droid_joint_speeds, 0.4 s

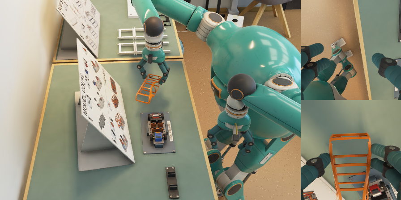R joints 128 74 -76 128 -67 90 124, 381 -147 100, -1 0 -100, -75 67 1, 55, tips 0 -37 145, 12 35 147, -12 35 146. L joints 122 110 -62 128 -57 104 21, 335 327 171, -1 0 -100, 85 -53 -1, 64, tips 0 39 146, 12 -46 147, -12 -38 147. Torso joints 375. Base. Camera 826 895 1002, -28 -68 -67, -93 38 1

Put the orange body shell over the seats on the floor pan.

[0.04, -0.97, 0.02, -0.77, -0.16, 0.07, -0.55, 0.68, 0.000, 0.000, 0.000, 0.000, 0.000, 0.000, 0.000, 0.000, 0.000, 0.00, 0.00, 0.00, 0.00, 0.00, 0.00, 0.00, 0.49, 0.000, 0.000, 0.000, 0.000, 0.000, 0.000, 0.000, 0.000, 0.000, 0.000, 0.000, 0.000, 0.000]
